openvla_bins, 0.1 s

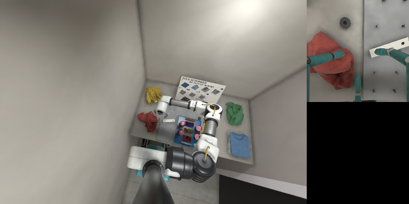R 63 162 1203, 0 40 92, 69 66 -29, 78, tips 0 -43 200, 45 26 200, -37 21 200. Base. Camera 2031, 0 -40 -92

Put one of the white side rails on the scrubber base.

140 130 131 128 123 118 115 128 128 128 128 128 128 128 128 128 128 128 128
